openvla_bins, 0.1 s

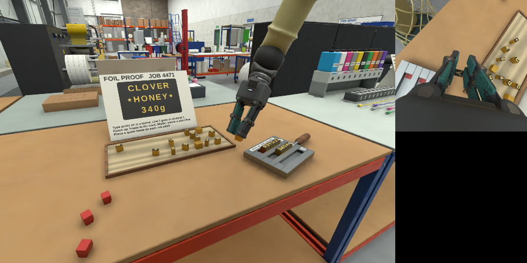R 122 -6 567, -39 92 1, -72 -31 62, 20. Base. Camera 1210, 0 -90 -43

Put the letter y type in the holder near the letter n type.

142 130 128 127 132 130 36 128 128 128
